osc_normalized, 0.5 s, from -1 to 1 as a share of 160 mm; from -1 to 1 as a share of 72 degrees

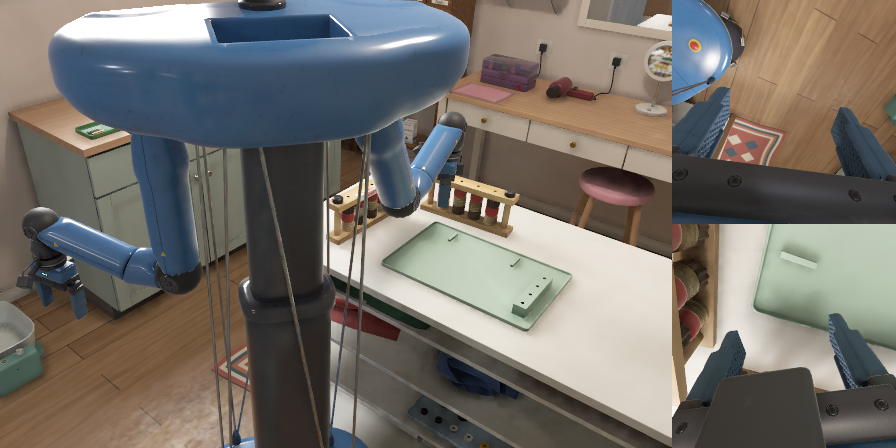R 407 -566 929, 0 0 -100, -90 44 -1, 80. L 220 472 864, 0 0 -100, 64 77 0, 94. Base. Camera -1007 152 1768, 82 -23 -52, -26 -97 2

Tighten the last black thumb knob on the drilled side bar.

[-0.342, 0.077, -0.154, 0.000, 0.000, 0.000, -0.70, 0.000, 0.000, 0.000, 0.000, 0.000, 0.000, -1.00, 0.000, 0.000, 0.000]
